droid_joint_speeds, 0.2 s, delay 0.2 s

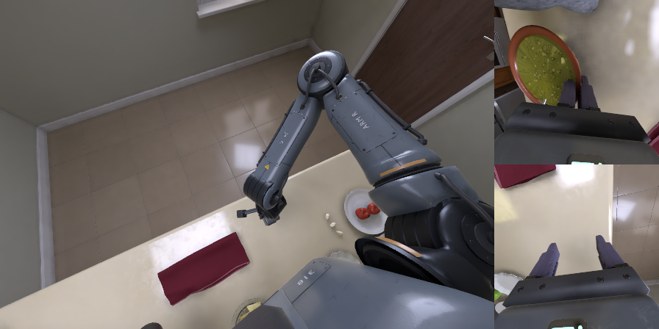R joints 86 23 -128 133 -61 -28 -64, 230 -133 122, 0 0 -100, 98 -22 0, 71. L joints 42 65 -118 131 -62 -43 45, -10 314 51, -39 12 -91, 87 -27 -41, 12. Torso joints 726. Base. Camera 205 -33 838, 29 -21 -93, -59 -81 0

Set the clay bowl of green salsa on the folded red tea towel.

[0.00, 0.00, 0.00, 0.00, 0.00, 0.00, 0.00, 0.25, 0.02, -0.04, 0.01, 0.05, -0.09, 0.01, 0.12, 1.00, 0.000, 0.000, 0.000, 0.00]
